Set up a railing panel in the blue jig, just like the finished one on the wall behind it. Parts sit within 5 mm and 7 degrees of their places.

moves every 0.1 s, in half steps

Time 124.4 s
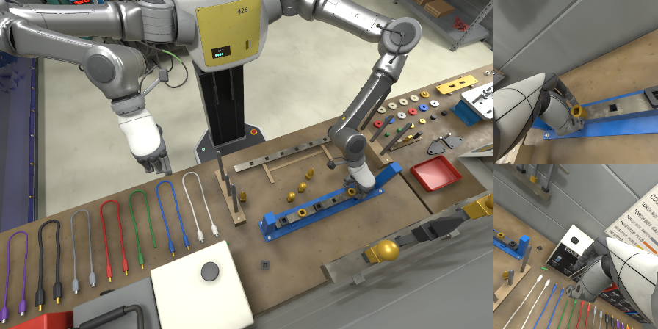C562 R452636323500600500538500407022t514524634i516578635m506546580r489544571e359584383 L601720338501600500432500573013t515470633i516429635m507452567r489453560e619626427

Lt500501500i501500500
Li501500500
Lt500501500i500499500
Lt500501500
Lt500503500i500497500
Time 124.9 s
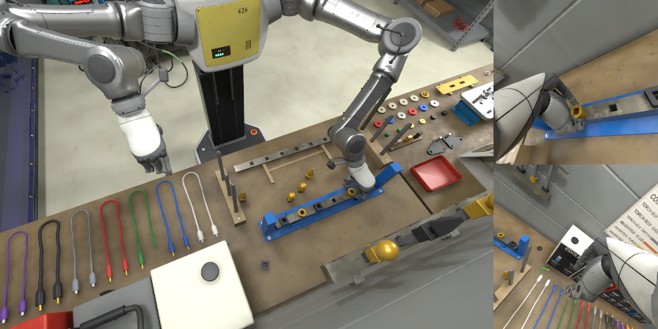C562 R452636323500600500538500407022t514524634i516578635m506546580r489544571e359584383 L601720338501600500432500573016t515472634i517427635m507452567r489453560e619626427

Li500497500
Lm500501502r500501502
Lt500502500i500498500m500501506r500502505
Li500498500m500501509r500501506
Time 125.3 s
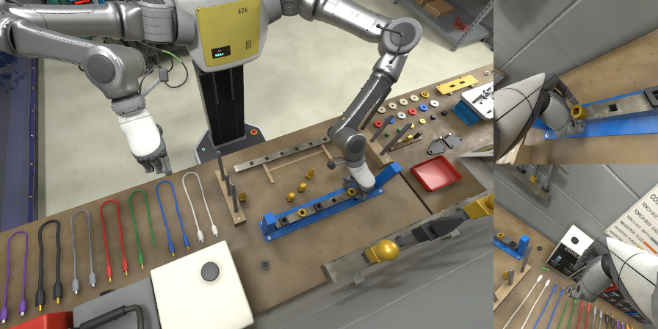C562 R452636323500600500538500407022t514524634i516578635m506546580r489544571e359584383 L601720338501600500432500573020t515474634i517424635m507453570r489454562e619626427

Lm499500509r500501506
L500496502t500501500i499499500m499500506r500501505
L500478502m500500504r500502504
L498458502m500500502r500501503
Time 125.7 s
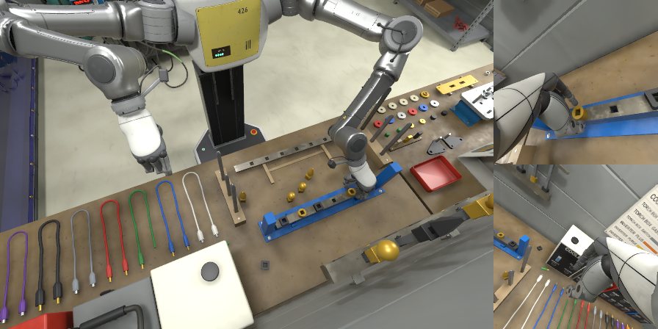C562 R452636323500600500538500407022t514524634i516578635m506546580r489544571e359584383 L601718338501600500432500573022t514476634i516423635m507453579r489456570e619625427

L499434508e508456509
L503420516500502500500e511444518
L503410530500506500500e518434535
L504410546502510500500e523434551
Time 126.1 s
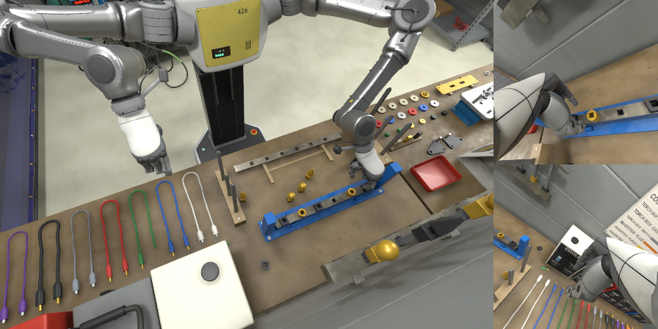C562 R452636323500600500538500407022t514524634i516578635m506546580r489544571e359584383 L601700342501600499434501575022t514476634i516423635m507453580r489456571e622613433

L506414558502514500500e525440563
L505420564502514502500e524444571
L506422568500516502500e522446579
L504422570500518502500
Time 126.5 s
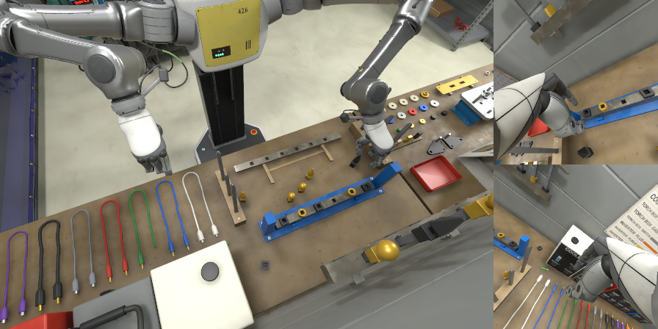C562 R452636323500600500538500407022t514524634i516578635m506546580r489544571e359584383 L602683356501600499443501582022t514476634i516423635m507453580r489456571e628601449

L502422571502520502500
L502424571502522502500
L502424569502520500500
L504424568502516500500
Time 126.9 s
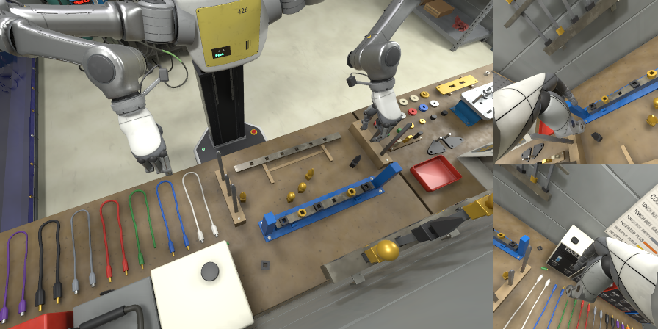C562 R452636324500600500538500407022t514524634i516578635m506546580r489544571e359584383 L603666371501600499456501590022t514476634i516422635m507453580r489456571e630592469

L503430564502512502500
L504436558502508502500
L505444550
L503456542502504500500
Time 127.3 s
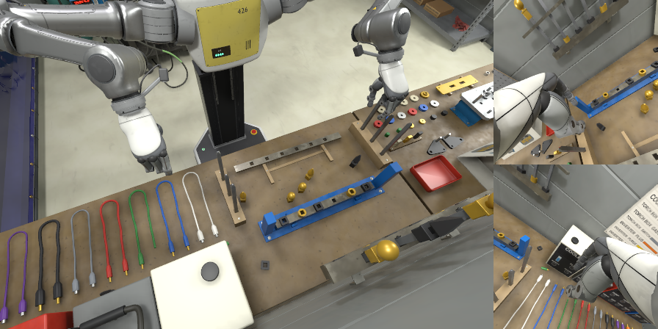C562 R452636324500600500538500407022t514524634i516578635m506546580r489544571e359584383 L604655381500600499461501592022t514476634i516422635m507453580r489456571e629587486

L503468530
L501476520
L500486512500500502500
hold
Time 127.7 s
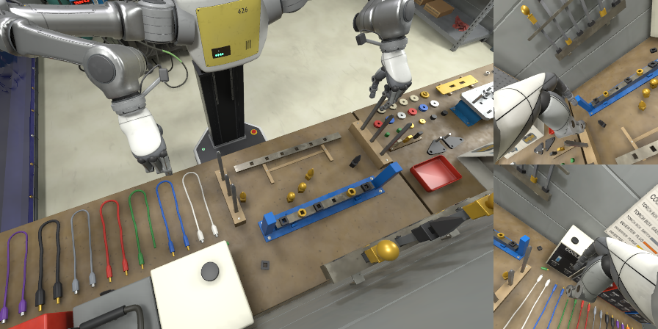C562 R452636324500600500538500407022t514524634i516578635m506546580r489544571e359584383 L604650386500600500462500593022t514476634i516422635m507453580r489456571e628587493

hold
hold
B500504500
B500515500
B501530500
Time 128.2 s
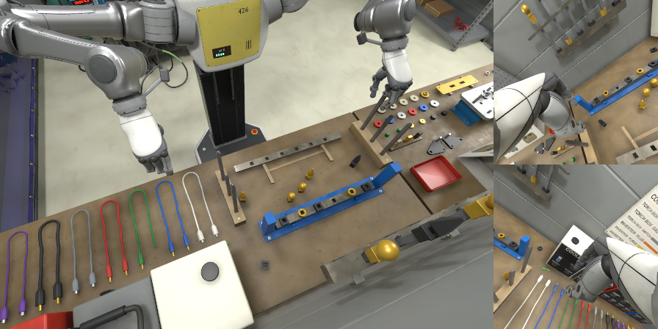C562 R453636324501600500538500407022t514524634i516578635m506546580r489544571e362584384 L605649387500600500462500593022t514476634i516422635m507453580r489456571e631587494

B501544500
B501551501
B501552501
B501548500
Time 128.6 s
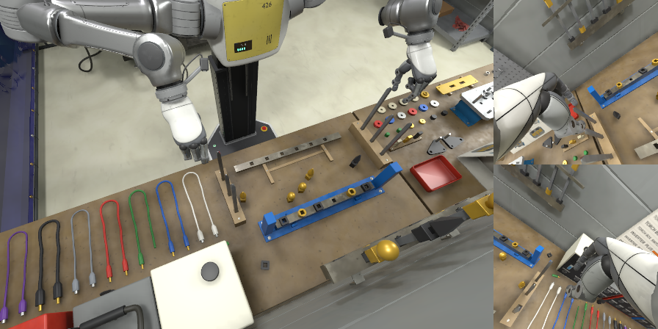C562 R476635333500600500538500408022t514524634i516578635m506546580r489544571e382584391 L628650395499600500462500592022t514476634i516422635m507453580r489456571e650587502

B500537500
B500523500
hold
L489496498
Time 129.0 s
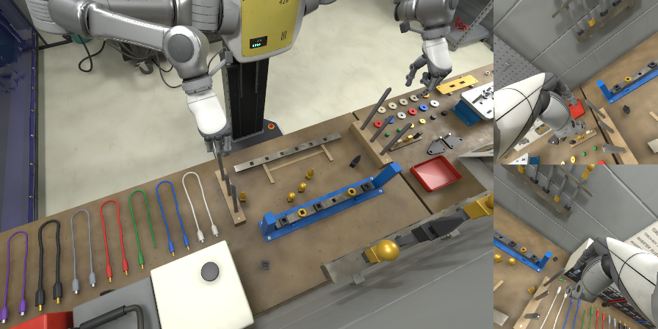C562 R485635337500600500538500407022t514524634i516578635m506546580r489544571e391584396 L637650399499600500462500592022t514476634i516422635m507453580r489456571e661586505

hold
hold
hold
hold
